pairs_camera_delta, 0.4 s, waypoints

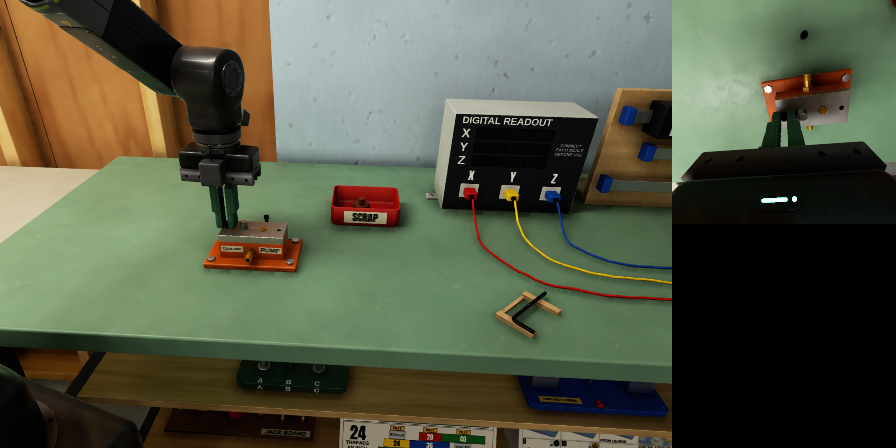R -176 -7 713, -2 87 49, 99 8 -9, 8. Camera 415, 2 -87 -49

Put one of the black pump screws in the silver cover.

position x=+0 y=+0 z=+1 rotation rx=-0.7 ry=+32.3 rz=+18.1 grip=-3
